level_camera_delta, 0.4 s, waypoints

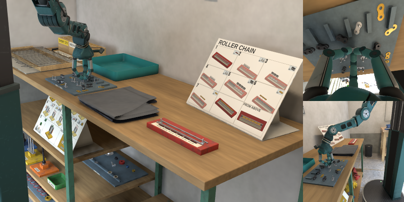R -303 513 1780, 0 100 0, -6 0 -100, 4, tips 0 -13 150, 8 4 150, -8 4 150. Base. Camera 551, 1 33 94, 100 -3 0

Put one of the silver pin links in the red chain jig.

R500509500500501500513t500496502i507504503m492504503 B500500500
